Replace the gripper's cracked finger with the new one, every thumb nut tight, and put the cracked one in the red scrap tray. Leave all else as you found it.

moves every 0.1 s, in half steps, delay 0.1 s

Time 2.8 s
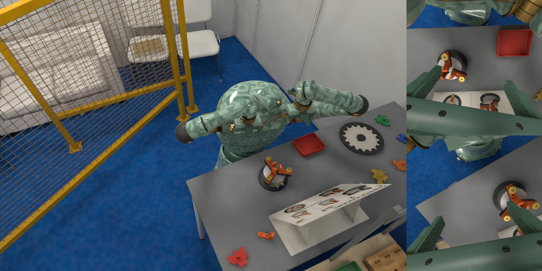C552 R538747434501600500599499512110e472720424 L596740444499600500599501512110e659718452

hold
R500496503 L500496503
R499486504e499486509 L499486504e499486509
R499474504e497472515 L499474504e498472516
R498462506498500499500e495460521 L498462506498500499500e499458522
R498454506e495452524 L498454506e498452523
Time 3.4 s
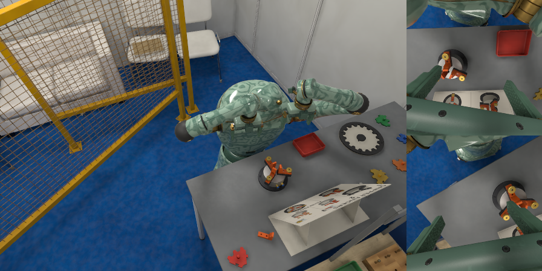C552 R538744434501600500599499512110e472717426 L596737444499600500599501512110e658715454

R499446504e497446528 L499446504e496446526
R500444503e500444527 L499446502e494446528
R502450501e500450524 L500450500e497450525
R500456500e499454522 L499456502e498456520
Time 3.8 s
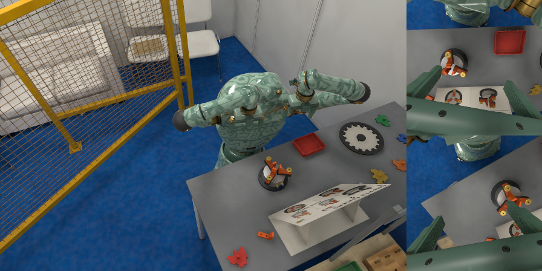C552 R538733435501600500599499512110e471706431 L595727445499600500599501512110e657704459

R500460500e499456519 L500460500e499458519
R499462502e498458516 L499462502e498460516
R500458503e500456517 L499458502e498456516
R500456500e500454517 L499454502e497454518
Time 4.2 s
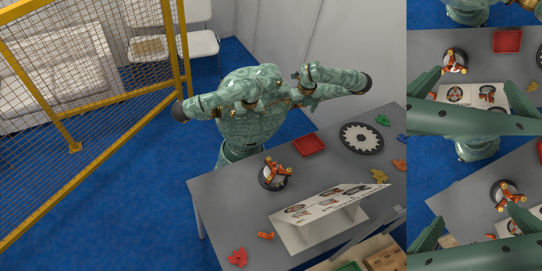C552 R538725435501600500599499512110e470697435 L595718445499600499599501512110e657695463

R500458500e500454517 L500456500e498454516
R500454500e500452517 L500456500e497454518
R500454500e501452518 L500456500e497454518
R500458500e501456516 L500458500e498456516
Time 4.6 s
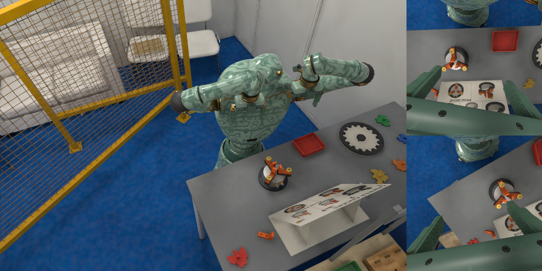C552 R538716435501600499599499512110e470687439 L595709445499600500599501512110e656685467

R500458500e499456514 L500458500e497456515
R500458500e501454516 L500458500e497454515
R500458500e499454514 L500458500e498456513
R500458500e501456513 L500458500e496456512
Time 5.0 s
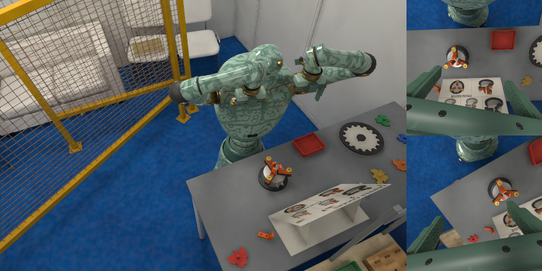C552 R538707435501600499599499512110e470678442 L596700445499600499599501512110e655676470

R501460498e501456513 L500460497e496456512
R501466498e500458510 L500466497e499460509
R500476500e498468506 L501476498e501468506
R498488499502500501500e499482502 L501486498e502482504
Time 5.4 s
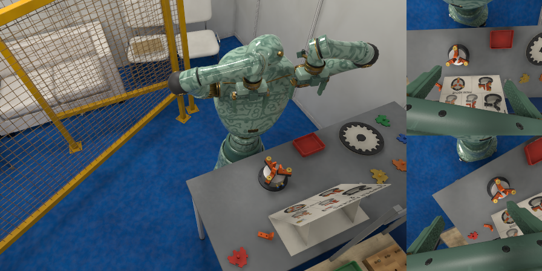C552 R538699434501600499599499512110e470669445 L595692444499600499599501512110e654667472

R500496497 Le499494502
L498498499502500501500
L500498500
L500498503
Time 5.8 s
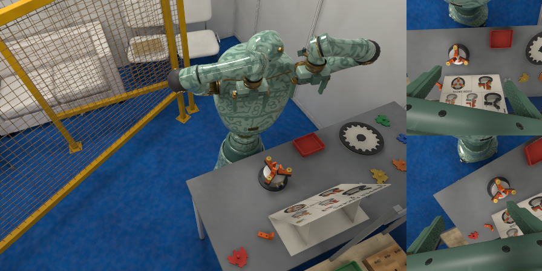C552 R538698434500600500599500512110e471667445 L596691444499600500599501512110e654665472

hold
B501500505
B503499517
B505498533
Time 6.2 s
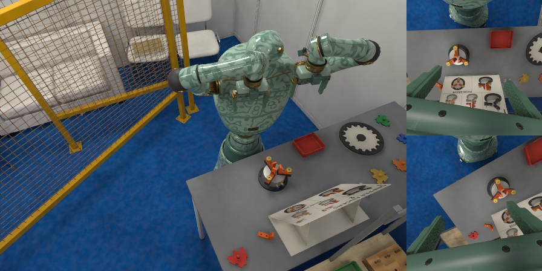C552 R538698434500600500599500512110e471667444 L596691444499600500599501513110e655665473

B507498548
B509498560
B511498569
B512498572
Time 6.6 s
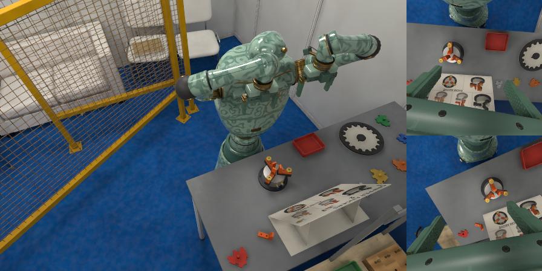C552 R549698430500600500597500525110e481667432 L605691447499600500597501525110e659665483

B511497571
B510497565
R498498503 B509498555
B507499540
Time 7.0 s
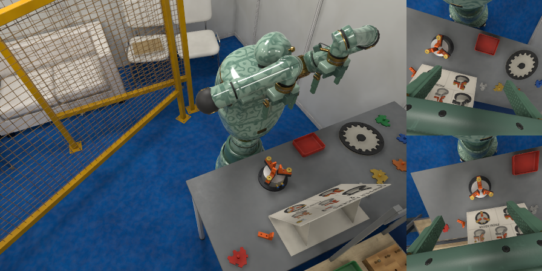C552 R567698426500600500590500543110e500667415 L618691454499600500590501544110e664665501

B504499524
hold
hold
hold
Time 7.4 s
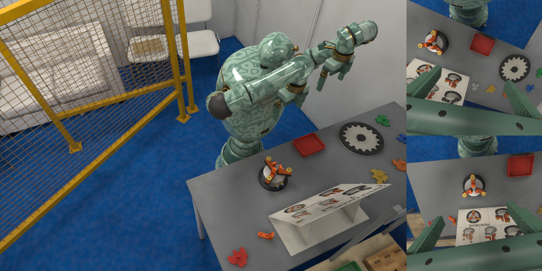C552 R575698426500600500586500550110e508667409 L623691458499600500586501551110e666665508

hold
hold
R489510487500504500500
R476524472500510500500 L497500500501500498460
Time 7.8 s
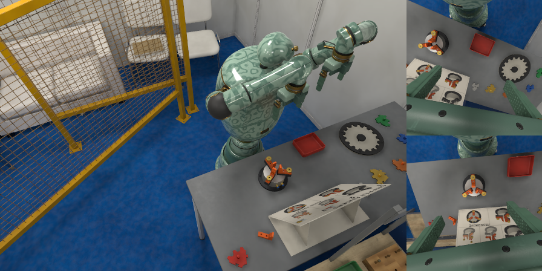C552 R574698426500600500586500550110e508667409 L623691458499600500586501551110e665665507

R461542455500518500500 L487512491501502498460
R452554440500522500500 L476528478501506498460
R447560430500526500500 L463548463500508500478
R444562427499526502500 L450560454500510500500
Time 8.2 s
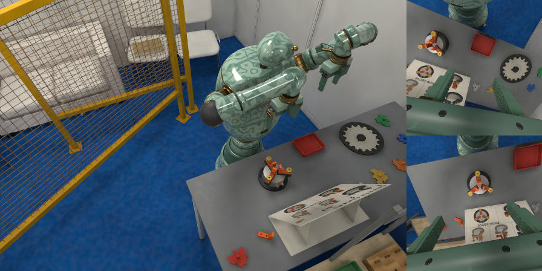C552 R567705417500600500591500540110e499673405 L621693456500600500587500549068e665666504

R443562429499526502500 L443570449499514502500
R443564429500526500500 L441574445499514502500
R444564427500528500500 L440576444499514502500
R444564427499528502500 L438574443499514502500
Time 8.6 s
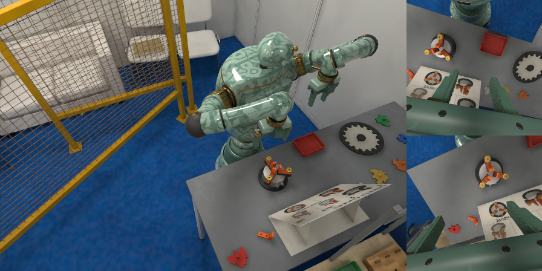C552 R556719402500600500597500522110e486683401 L610707445500600501591500542055e662671490

R444562427499526502500 L438574443499514502500
R444562430498526499500 L440574444497514500500
R446564428498526499500 L440576444497512500500
R444564427499526502500 L438576443499512502500
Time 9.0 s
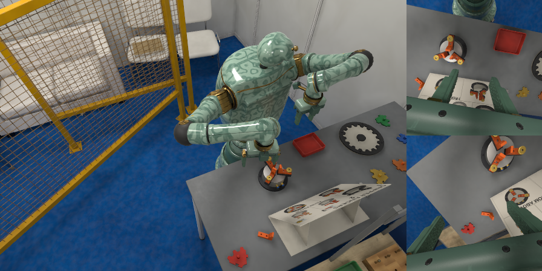C552 R544733387500600501600500503110e474693401 L598723433500600501595499533055e654679475

R444562427499526502500 L440576444499514502500
R444562427497528500500 L440576444499514502500
R444562427498528499500 L438574443497514500500
R446562428500526500500 L438574443497514500500
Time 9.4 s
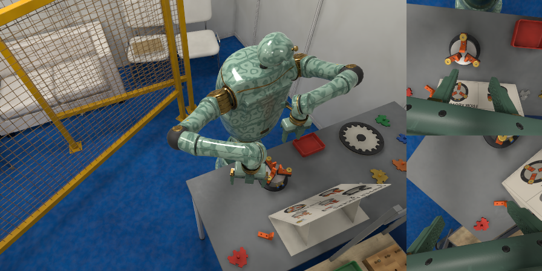C552 R532746371500600500599500484110e467702403 L585739421500600501597500524055e643687463

R447560430499526502500 L439576441497514500500
R451556435497524500500 L442576443499512502500
R462544447497518500500 L449578451499512502500
R474530464498512499500 L457578461497510500500
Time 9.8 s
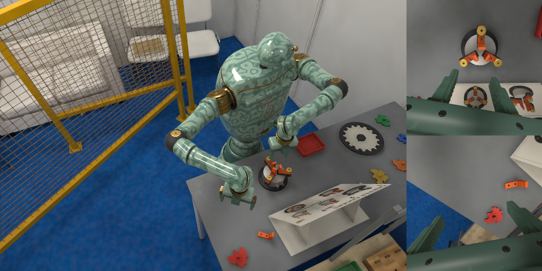C552 R521759357500600501594500466110e465708403 L573755409500600501599500514055e628697454

R489514482498508499500 L473566476e466550485
L488550486497502500500e484540491
R503496500499500502500 L498526496
R502496501 L500508500
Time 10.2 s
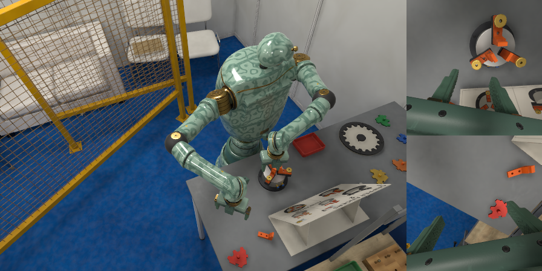C552 R517764352500600500591500460110e465710403 L567769403500600501600500510055e619707451

hold
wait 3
R502498501 L502498501
R502496501
hold
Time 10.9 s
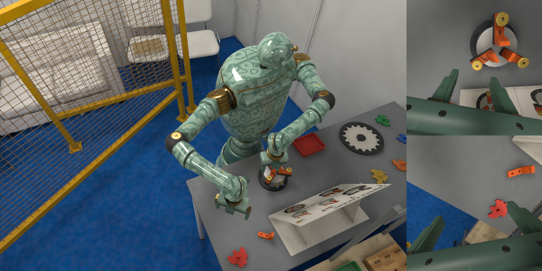C552 R517763352500600500592500460110e465709403 L567770403500600500600500510055e619708450

R502498501
hold
hold
L503518502500498500480
L506538502500496500500
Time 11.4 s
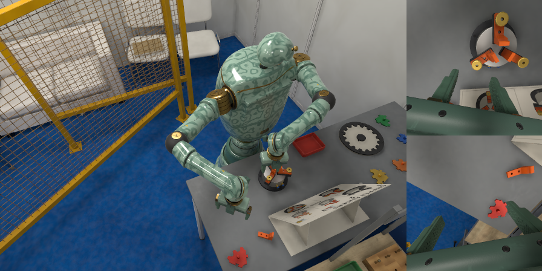C552 R517763352500600500592500460110e465709402 L567770403500600500600500510055e619708450

L507556500500494500500
L508560499500494500500
L506554502
L504544501499496502500
